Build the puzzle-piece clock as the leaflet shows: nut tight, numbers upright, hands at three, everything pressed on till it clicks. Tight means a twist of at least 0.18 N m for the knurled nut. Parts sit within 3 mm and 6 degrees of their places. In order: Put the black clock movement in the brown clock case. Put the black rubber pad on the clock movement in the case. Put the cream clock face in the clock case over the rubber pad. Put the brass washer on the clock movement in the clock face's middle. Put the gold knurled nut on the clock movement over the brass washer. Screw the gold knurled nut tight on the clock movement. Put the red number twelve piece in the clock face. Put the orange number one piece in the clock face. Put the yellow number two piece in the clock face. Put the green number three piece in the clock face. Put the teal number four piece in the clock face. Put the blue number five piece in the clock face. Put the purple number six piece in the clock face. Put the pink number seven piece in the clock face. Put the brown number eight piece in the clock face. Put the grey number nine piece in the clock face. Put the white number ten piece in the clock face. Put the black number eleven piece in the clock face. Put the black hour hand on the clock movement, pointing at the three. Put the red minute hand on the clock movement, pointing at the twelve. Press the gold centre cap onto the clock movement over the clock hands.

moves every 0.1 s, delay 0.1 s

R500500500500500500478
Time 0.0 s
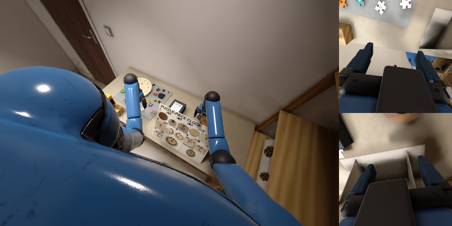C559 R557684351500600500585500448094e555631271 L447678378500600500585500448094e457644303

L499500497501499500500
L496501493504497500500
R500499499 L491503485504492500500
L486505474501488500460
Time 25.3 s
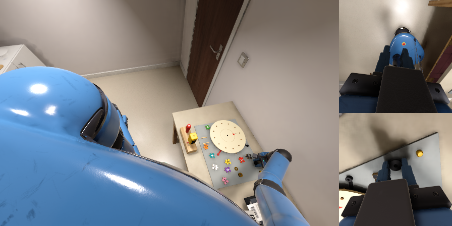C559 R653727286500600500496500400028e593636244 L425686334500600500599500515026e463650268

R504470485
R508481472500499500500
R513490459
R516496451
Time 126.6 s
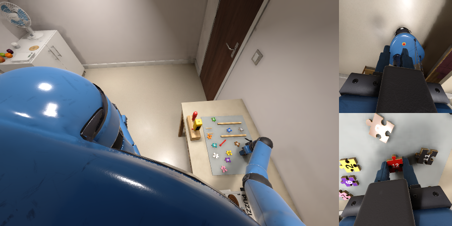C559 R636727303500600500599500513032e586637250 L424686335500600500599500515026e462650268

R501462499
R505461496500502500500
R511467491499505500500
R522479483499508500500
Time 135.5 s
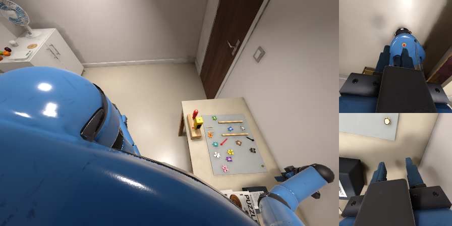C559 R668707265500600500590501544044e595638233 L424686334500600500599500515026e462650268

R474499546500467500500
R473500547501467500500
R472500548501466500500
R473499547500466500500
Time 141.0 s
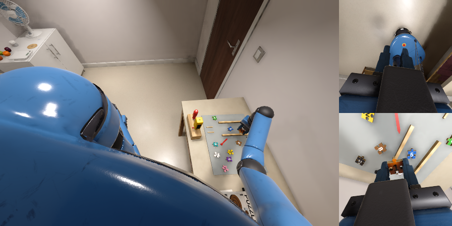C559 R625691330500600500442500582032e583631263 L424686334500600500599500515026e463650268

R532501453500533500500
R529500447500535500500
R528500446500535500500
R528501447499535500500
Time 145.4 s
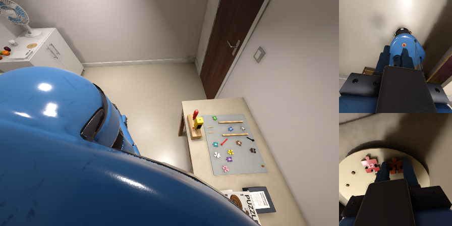C559 R676717153500600500504500400031e615619184 L425686334500600500599500515026e464650268

R500508500
R500509500
hold
hold
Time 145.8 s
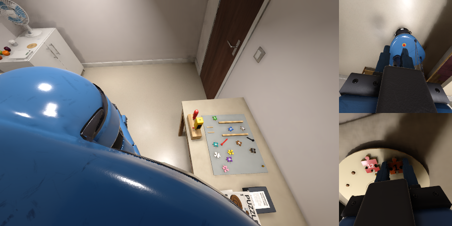C559 R676717153499600500504500400031e616618184 L425687334500600500599500515026e464650268

R500509500
hold
hold
R500506500
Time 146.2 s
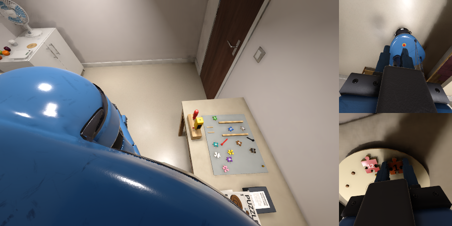C559 R676717153500600500504500400031e616617184 L425686334500600500599500515026e464650268

R500503500500500500514
R500503500500500500509
hold
R500501500
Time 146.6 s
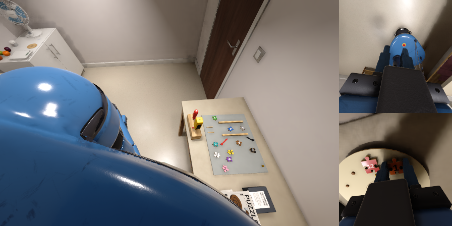C559 R675718154500600500504500400040e613620185 L424686335500600500599500515026e463650268

hold
hold
R500498501
R500490502
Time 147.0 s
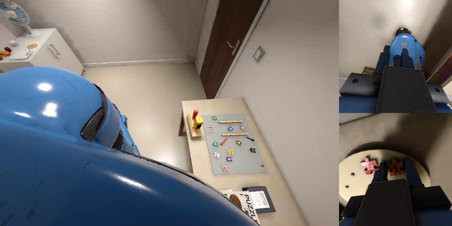C559 R675718154500600500504500400040e613620185 L424686335500600500599500515026e463650268

R500481505500498500500
R499476517500492500500
R498476531500485500500
R497486543500479500500
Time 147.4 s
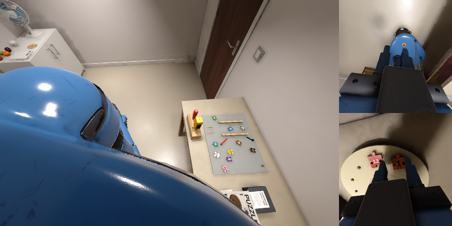C559 R675711157500600500509500400040e606628190 L424686335500600500599500515026e462650269

R497496550500476500500
R497500554500474501500
R497501554500474501500
R496500552501474500500
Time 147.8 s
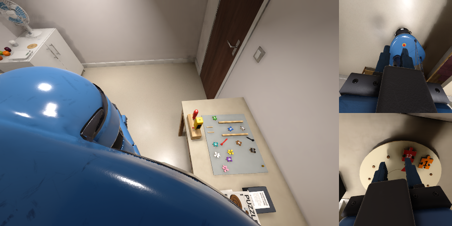C559 R674707178500600499543500410040e599637202 L424686334500600500599500515026e463650268

R496500550501474500500
R496500551500474500500
R497500552500474500500
R497500552501475500500
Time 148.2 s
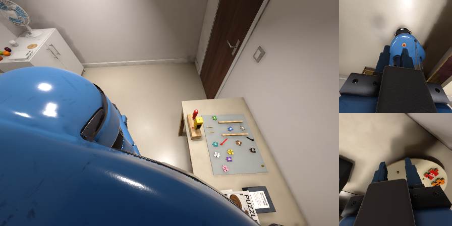C559 R673707201500600499575499434040e594640211 L424686335500600500599500515026e463650268

R499500552501475500500
R498501551500474500500
R497500551500474500500
R497499551501475500500
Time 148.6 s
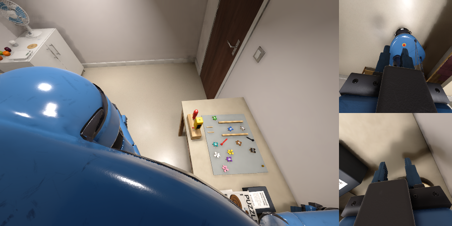C559 R672707225500600499595499469040e592641219 L424686335500600500599500515026e463650268

R498498552501475500500
R498499552500474500500
R499500552500475500500
R499500550501476500500
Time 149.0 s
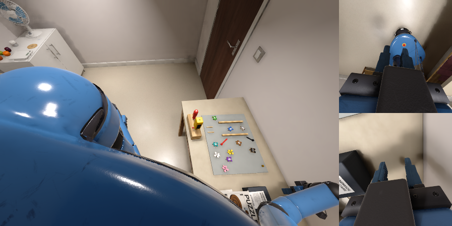C559 R671707248500600499600500508040e594640227 L424686335500600500599500515026e463650268

R498499545501478500500
R498499533500483500500
R499499520500490500500
R499499509501495500500
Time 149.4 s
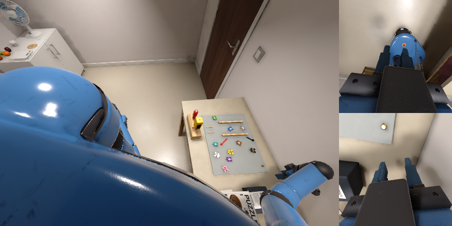C559 R670707267500600499592500540040e597636235 L424686334500600500599500515026e463650268

hold
hold
hold
R500499500 L500499500
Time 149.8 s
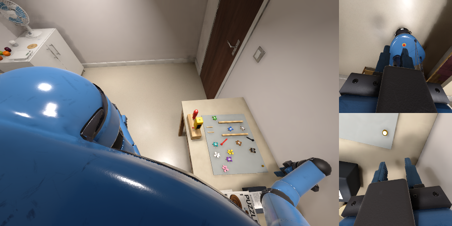C559 R670707270500600500590500544040e598635237 L424686335500600500599500515026e463650268

R500495500e501494500 L500495500e500495500
R500487500e501486501 L500487500e500487500
R500482500e501481500 L500482500e500481500
R500482500e501481500 L500482500e500482500
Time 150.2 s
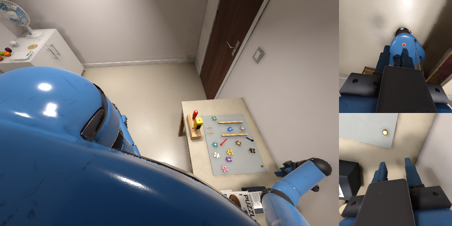C559 R670706269500600500590500544040e598635236 L424686334500600500599500515026e462650268

R500487500e501486500 L500487500e500487500
hold
R500499500
L500500500
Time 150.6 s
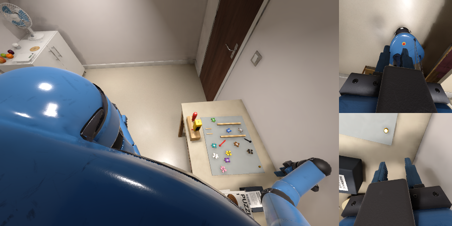C559 R670707270500600500590500544040e598635237 L424686335500600500599500515026e463650269

hold
hold
R494501503500497500500
R487503508500493500500
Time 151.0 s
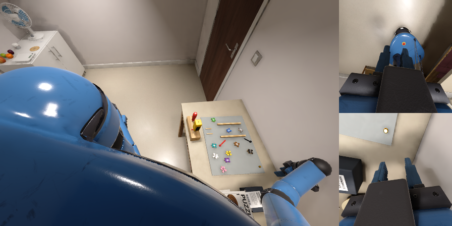C559 R670707269500600500590500544040e598635236 L424686335500600500599500515026e463650268

R478505516500487500500
R470507524500481500500
R465509528500477500500
R463509529500476500500
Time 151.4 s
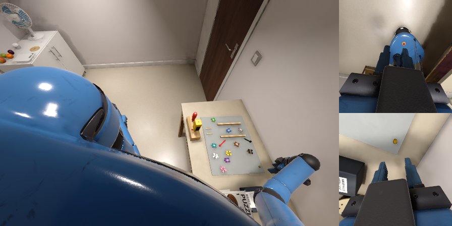C559 R661709276500600500580500561040e592638238 L424686335500600500599500515026e462650268

R461509530500476500500
R461510530500475500500
R462509530500475501500
R462508529500476501500
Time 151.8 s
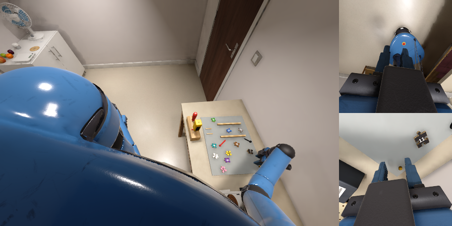C559 R644713290501600500551500586040e583642240 L424686335500600500599500515026e463650268

R460508525501477500500
R458509521501476500500
R457508515500477500500
R459508511500480500500
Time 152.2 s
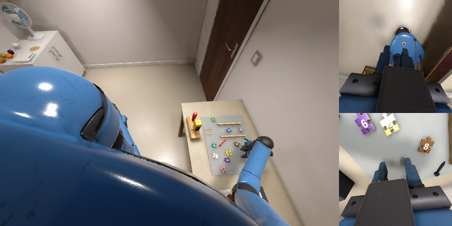C559 R626717301501600500516500599040e575644241 L424686335500600500599500515026e462650268

R469511507501486501500
R481513503500492501500
R492509501500496500500
hold
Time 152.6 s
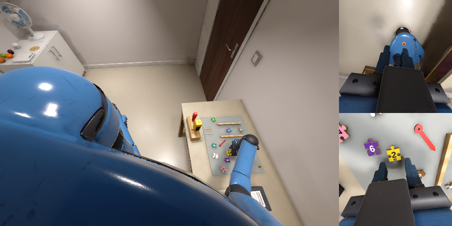C559 R612722305500600500493500600040e569645240 L424686335500600500599500515026e463650268

hold
hold
hold
hold
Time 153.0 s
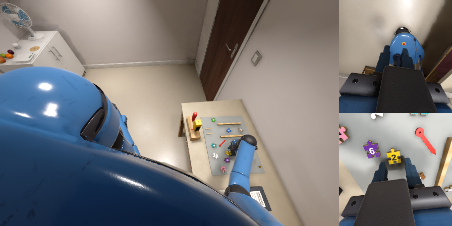C559 R612723305501600500492500600040e569645240 L424686335500600500599500515026e463650268

R498507500500501501500
R496515500
R497518499500501500500
R499516499
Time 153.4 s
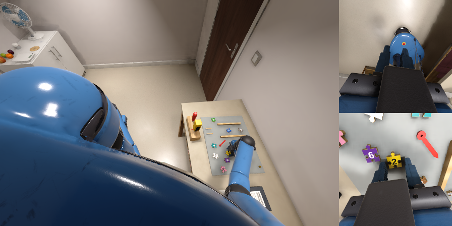C559 R611727305500600500493500600040e569645241 L424686335500600500599500515026e463650268

R500509500
R500503500500500500488
R500501500
R500501500
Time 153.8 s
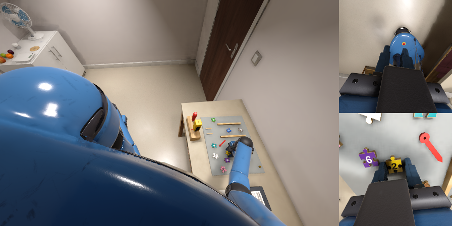C559 R611731305500600500493500600040e570645242 L424686335500600500599500515026e463650268

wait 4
R500500499
hold
hold
hold
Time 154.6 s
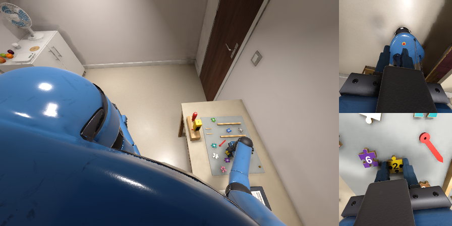C559 R611731305500600500493500600032e570645242 L424686335500600500599500515026e463650268

R500493500
R500484500
R500470500
R500458500
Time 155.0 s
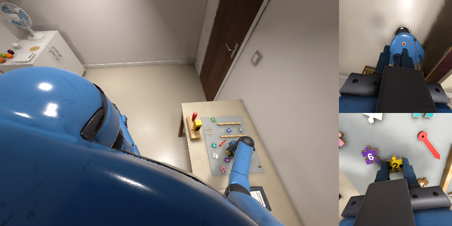C559 R611726304500600500493500600032e569645240 L424686335500600500599500515026e462650268

R500454500
R500453500
R501455497500502501500
R503459492500505501500
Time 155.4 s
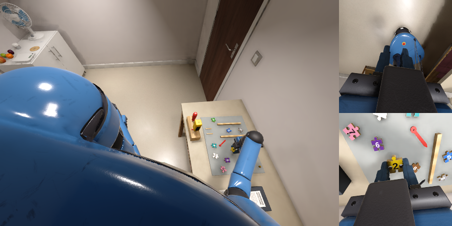C559 R611706305500600500494500600032e567646238 L424686335500600500599500515026e463650268

R507470479499511500500
R512483466499519500500
R515492456500525500500
R517497450500528500500
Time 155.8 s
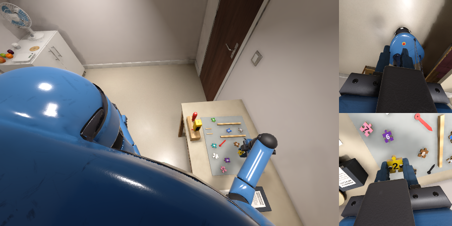C559 R615694293500600500516500599032e566648232 L424686334500600500599500515026e463650268

R517500447499529500500
R517501447499530500500
R517501448499530500500
R518501449499529500500
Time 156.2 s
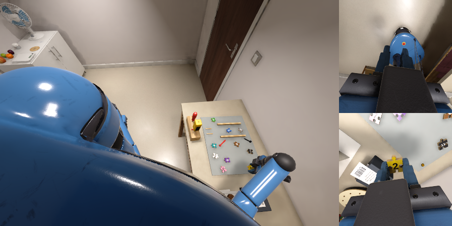C559 R622694270499600501557500582032e561650222 L424686335500600500599500515026e463650269

R519501449499529500500
R519501449499530500500
R519502448499530500500
R519501448499529499500
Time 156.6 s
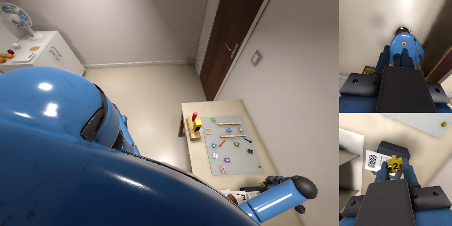C559 R630694248499600501587500548032e558650218 L424686335500600500599500515026e463650268

R519500448499530499500
R518499448499530500500
R517499448499529500500
R517499447499529500500
